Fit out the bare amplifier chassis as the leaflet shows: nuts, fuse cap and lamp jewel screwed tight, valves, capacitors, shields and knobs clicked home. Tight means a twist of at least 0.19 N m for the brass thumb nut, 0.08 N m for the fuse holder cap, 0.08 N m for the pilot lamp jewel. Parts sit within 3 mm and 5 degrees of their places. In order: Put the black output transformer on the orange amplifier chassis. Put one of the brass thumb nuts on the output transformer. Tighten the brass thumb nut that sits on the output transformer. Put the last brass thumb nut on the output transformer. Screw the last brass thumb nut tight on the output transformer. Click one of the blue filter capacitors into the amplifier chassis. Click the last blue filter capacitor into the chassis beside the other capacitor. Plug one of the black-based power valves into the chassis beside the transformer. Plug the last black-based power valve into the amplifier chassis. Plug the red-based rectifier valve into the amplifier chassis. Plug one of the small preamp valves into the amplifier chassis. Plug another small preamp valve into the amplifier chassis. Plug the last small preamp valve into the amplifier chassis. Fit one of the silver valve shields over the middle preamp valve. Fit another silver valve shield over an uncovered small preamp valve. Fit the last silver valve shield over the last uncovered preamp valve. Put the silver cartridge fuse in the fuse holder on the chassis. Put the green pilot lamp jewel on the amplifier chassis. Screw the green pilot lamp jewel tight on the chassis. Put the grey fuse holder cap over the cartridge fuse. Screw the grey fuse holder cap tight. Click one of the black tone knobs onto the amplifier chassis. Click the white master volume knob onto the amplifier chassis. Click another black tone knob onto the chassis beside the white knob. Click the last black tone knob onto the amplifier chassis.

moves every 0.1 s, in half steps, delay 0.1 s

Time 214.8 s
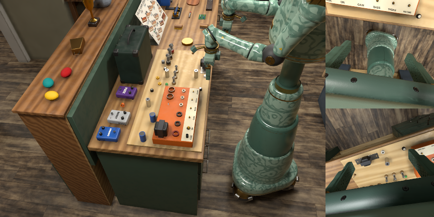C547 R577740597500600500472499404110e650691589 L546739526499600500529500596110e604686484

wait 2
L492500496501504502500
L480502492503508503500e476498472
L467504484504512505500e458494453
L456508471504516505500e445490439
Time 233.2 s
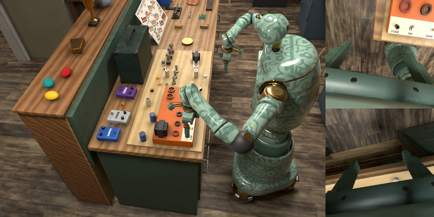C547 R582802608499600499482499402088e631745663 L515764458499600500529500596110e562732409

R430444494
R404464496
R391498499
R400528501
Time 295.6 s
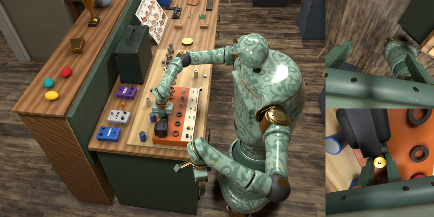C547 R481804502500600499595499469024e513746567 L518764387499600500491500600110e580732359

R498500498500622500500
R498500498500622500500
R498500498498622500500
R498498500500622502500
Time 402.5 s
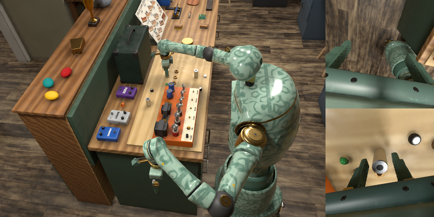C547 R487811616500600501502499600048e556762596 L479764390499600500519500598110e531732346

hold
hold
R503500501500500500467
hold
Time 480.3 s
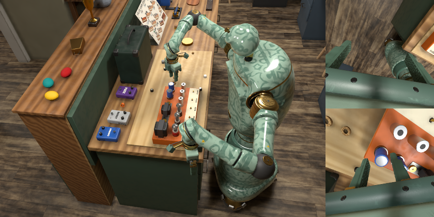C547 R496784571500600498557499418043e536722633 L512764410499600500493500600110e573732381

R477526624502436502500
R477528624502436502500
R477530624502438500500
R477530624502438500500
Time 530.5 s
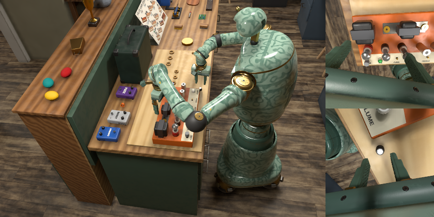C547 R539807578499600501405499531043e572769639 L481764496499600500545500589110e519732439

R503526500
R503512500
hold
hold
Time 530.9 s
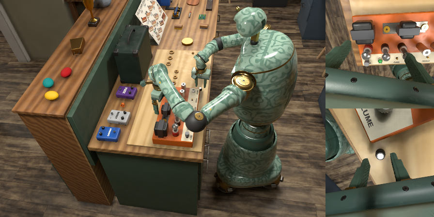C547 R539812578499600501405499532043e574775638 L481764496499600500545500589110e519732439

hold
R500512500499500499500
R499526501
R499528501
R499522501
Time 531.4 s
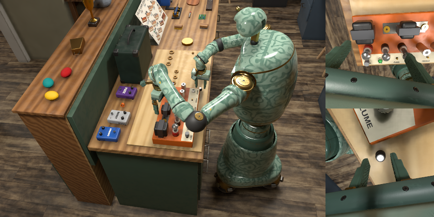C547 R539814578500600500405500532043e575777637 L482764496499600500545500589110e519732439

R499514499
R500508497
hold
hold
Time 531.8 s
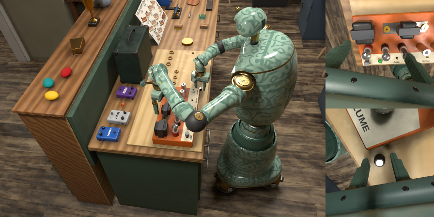C547 R539818578500600500405500532043e577780636 L482764496499600500545500589110e519732439

R501500501500500500467
hold
hold
hold
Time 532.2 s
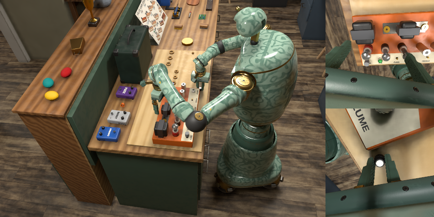C547 R539818578500600500405500532021e577780636 L482764496499600500545500589110e519732439

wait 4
R509468495
R516436488500500503500
R525410483
R531404480e463412509
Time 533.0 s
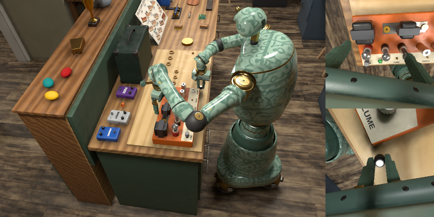C547 R540812577499600500405499532021e574775638 L481764496499600500545500589110e519732439

R528420483e470424503
R521444487e477444499
R510470493e487470498
R503488497
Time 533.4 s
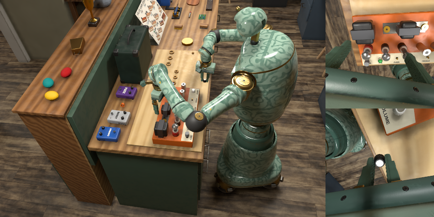C547 R545796574499600500405499532021e568759640 L482764496499600500545500589110e519732439

hold
hold
B500500501
B501503510
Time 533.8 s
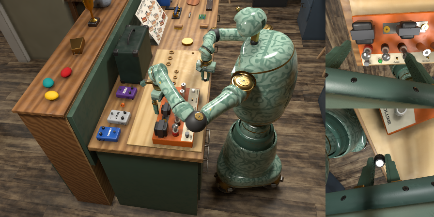C547 R546794574499600500405499532021e567758639 L482764496499600500545500589110e519732439

B504507526
B506512544
B507516557
B507517562
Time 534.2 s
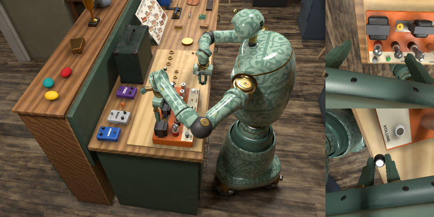C547 R539795564499600500403499523021e557758633 L483764480499600500537500593110e524732430

B507516560
R504498502501500502500 B507514553
B505511539
R500500500 B502506519
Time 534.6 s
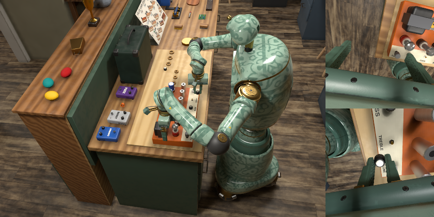C547 R530794544499600501400499506021e536758615 L488764453499600500521500598110e538732409

hold
hold
hold
hold
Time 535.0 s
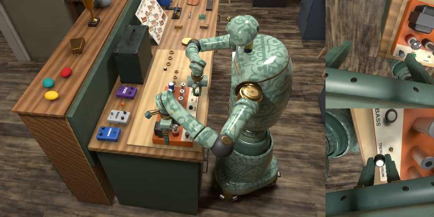C547 R530794542499600500400499504021e532758611 L489764450499600500519500598110e541732405

hold
hold
R479504503
R462512505499500498500
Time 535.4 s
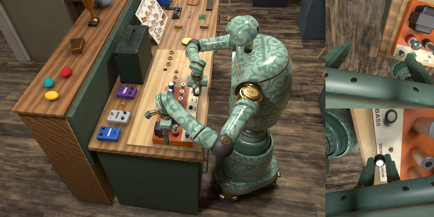C547 R529795542499600500400499504021e532758611 L489764450499600500519500598110e541732405

R464520504
R479526503
R494520501
R500514500
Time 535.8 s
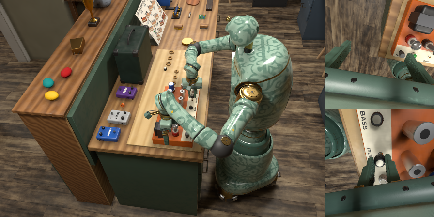C547 R523799543500600500400500504021e533762611 L489764450499600500519500598110e541732405

hold
hold
hold
R500502500
R500506500
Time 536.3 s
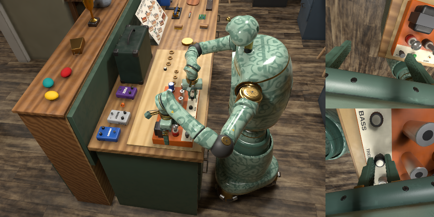C547 R523800543499600500400499504021e534764611 L489764450499600500519500598110e541732405

R500508500
R500506500
R500506500
R502508499
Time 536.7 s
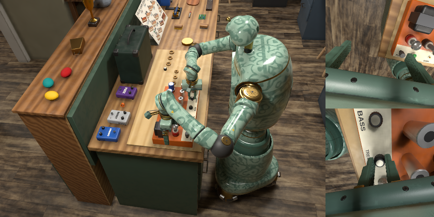C547 R523802543499600500400499504021e535765611 L489764450499600500519500598110e541732405

hold
hold
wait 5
R501504497
R499508498
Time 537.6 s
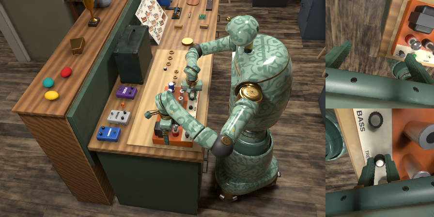C547 R523803543499600500400499504021e535766611 L489764450499600500519500598110e541732405

R500510500
R500510500
hold
hold
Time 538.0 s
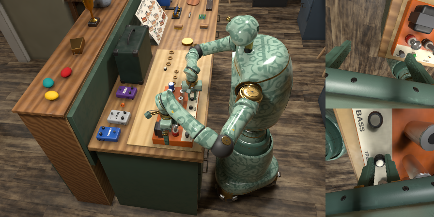C547 R523804543499600500400499504021e535767611 L489764450499600500519500598110e541732405

R502504499
R502500499
hold
hold
R501500497500500500518
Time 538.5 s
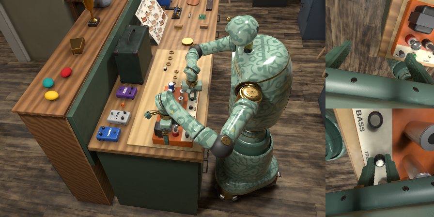C547 R523804543499600500400499504021e535767611 L489764450499600500519500598110e541732405

hold
hold
hold
R501494502
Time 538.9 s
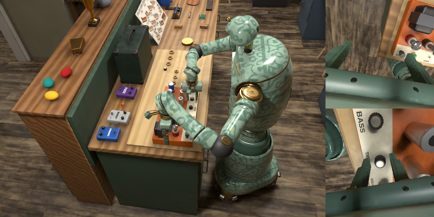C547 R523804542500600500400500504039e535767611 L489764449499600500519500598110e541732405

R501468502
R501440502500502500500
R496422511500506500500e483434511
R488422526500516500500
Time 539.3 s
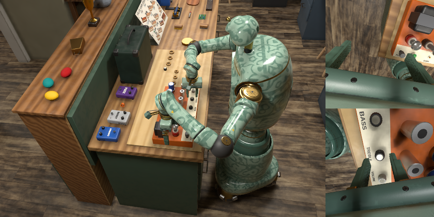C547 R523796543499600500400499505039e533761611 L489764449499600500519500598110e541732405

R474436557500534500500
R462458587500552500504
R456482606500562500500
R455500613500566500500
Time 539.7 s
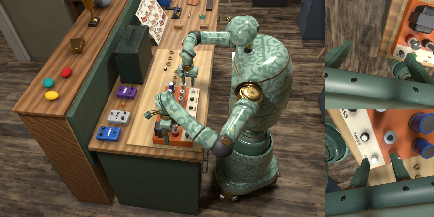C547 R517784557499600500406499533043e534748621 L489764449499600500519500598110e541732405

R454510616500566500500
R454512616500566500500
R455520609502564499500e544512554
R456530606502564499500
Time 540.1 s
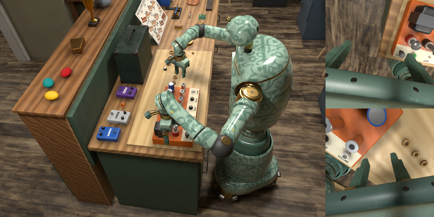C547 R507786581499600500432500573043e544747638 L489764450499600500519500598110e541732405

R457536603502562499500
R457538603501562502500
R458540605501562502500
R459540607503562501500
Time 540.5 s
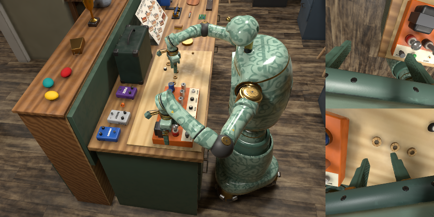C547 R498794603500600500472500596043e552751647 L489764450499600500519500598110e541732405

R457538608503562501500
R456536606501562502500
R458538596501556502500
R462544583503550501500
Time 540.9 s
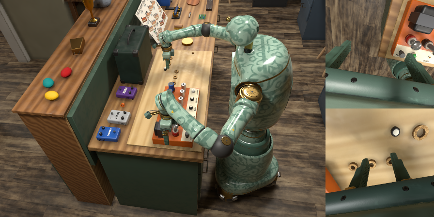C547 R489802625501600500518500598043e556753650 L489764450499600500519500598110e541732405

R474546555503534501500
R485542528501516502500
R495530509501506502500
R499516498
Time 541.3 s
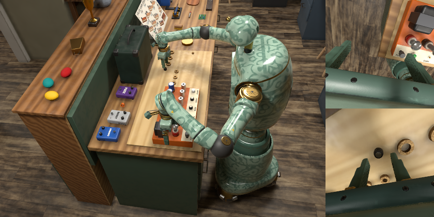C547 R484811636501600500539499592043e555757648 L489764450499600500519500598110e541732405

hold
R501502497
hold
hold
R499520498
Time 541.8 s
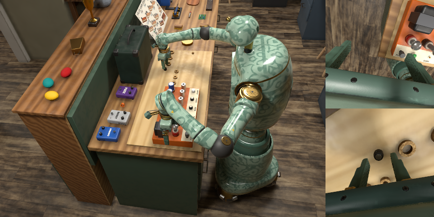C547 R485812636501600501539499592043e555758647 L489764450499600500519500598110e541732405

R496538497
R497532499
R500514500
hold
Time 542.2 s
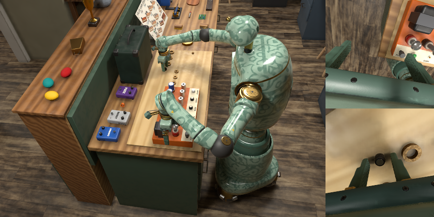C547 R484818635501600501539499592043e555761646 L489764450499600500519500598110e541732405

hold
R500500500
R500500500500500500466
hold
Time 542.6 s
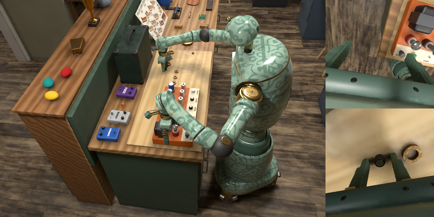C547 R484818635501600501539499592043e555761646 L489764450499600500519500598110e541732405

hold
hold
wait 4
R506472484500498500500
R511446463500496500500
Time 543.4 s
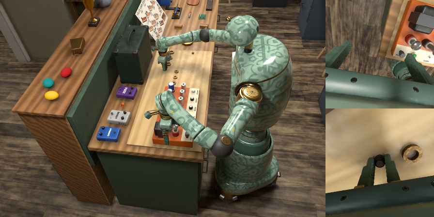C547 R484819635501600501539499592021e555761646 L489764450499600500519500598110e541732405

R517434434500492500500
R522438409500488500500
R528438393499486498500
R533436386499486498500
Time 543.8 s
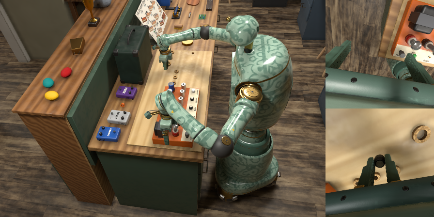C547 R487807623499600501534499594021e554756647 L489764450499600500519500598110e541732405

R534436383499486498500
R533438386499488498500
R532438387499488498500
R532442384497486499500
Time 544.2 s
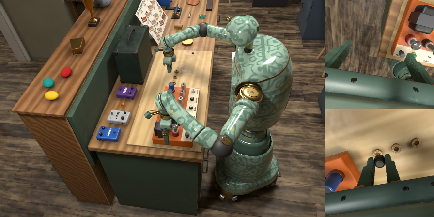C547 R493794599499600501524499597021e549749644 L489764450499600500519500598110e541732405

R533454380497486499500
R531468376499486498500
R531480376499486498500
R532482373500484500500
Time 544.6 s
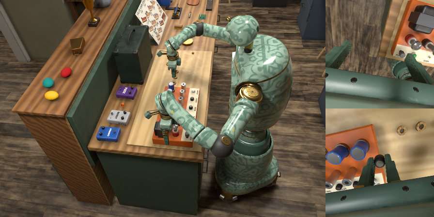C547 R500784574500600501515499599021e539741633 L489764450499600500519500598110e541732405

R534482374498484501500
R535482376498486501500
R536482378498486501500
R535480376500486500500
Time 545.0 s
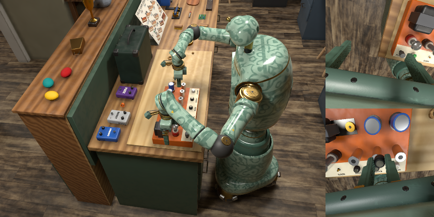C547 R506781548500600501504499600021e531736615 L489764450499600500519500598110e541732405

R533484375497486499500
R533494377497486499500e491502391
R532518384498486501500
R529544399498488501500
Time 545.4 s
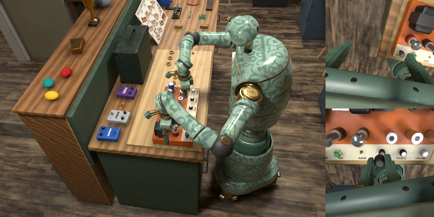C547 R514778522501600501493499600021e527732591 L489764449499600500519500598110e541732405

R518568436498492501500
R506582475
R500578496
R497560504
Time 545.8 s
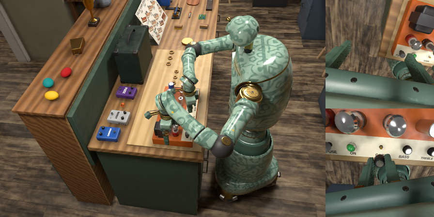C547 R518791507501600501487499599021e528742578 L489764449499600500519500598110e541732405

R499536503
R499516503
hold
hold
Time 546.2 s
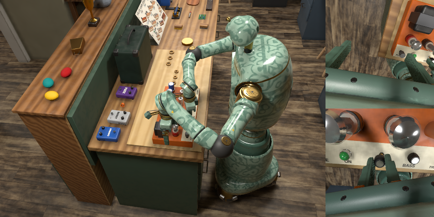C547 R517800507500600500487500599021e528748578 L489764449499600500519500598110e541732405

hold
R499504503
R497510504
R499510503
R501506502
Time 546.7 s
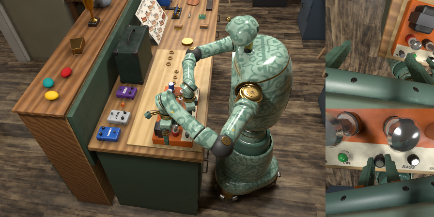C547 R517801508500600500487500599021e528749579 L489764449499600500519500598110e541732405

R501506502
R501508502
hold
hold
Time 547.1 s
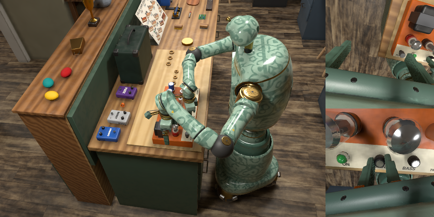C547 R517802508500600500487500599021e528750579 L489764450499600500519500598110e541732405

R501502502
R501496502
hold
R504498503
R503502501
R501504502
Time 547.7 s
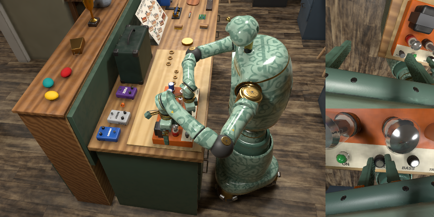C547 R517801508500600500487500599021e528750579 L489764450499600500519500598110e541732405

hold
R502500504
R500500500
R497500499
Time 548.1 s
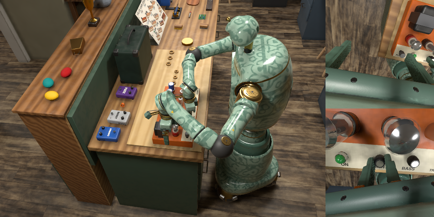C547 R517802509500600500487500599021e528750580 L489764449499600500519500598110e541732405

R499500498
R504500498
R503500501
R501500502
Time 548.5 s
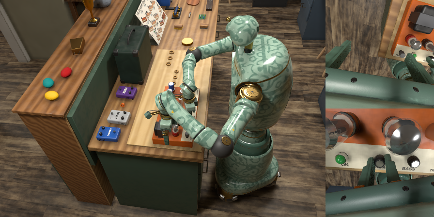C547 R517802508500600501487500599021e529750579 L489764450499600500519500598110e541732405

R501502502
R500504500
hold
hold
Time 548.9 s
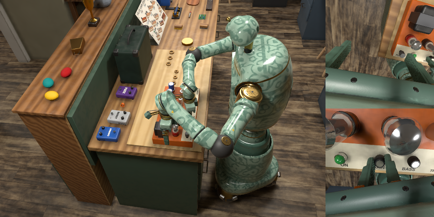C547 R517803508500600500487500599021e529751579 L489764450499600500519500598110e541732405

hold
R501502502
R501508502
R500510500
R500508500
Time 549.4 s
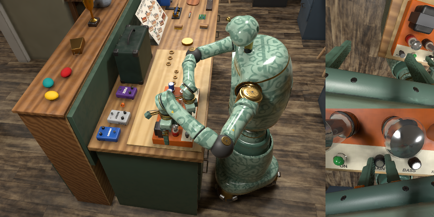C547 R517804508500600500487500599021e529751579 L489764449499600500519500598110e541732405

hold
hold
R500502500
R500498500
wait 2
R500498500498500501518
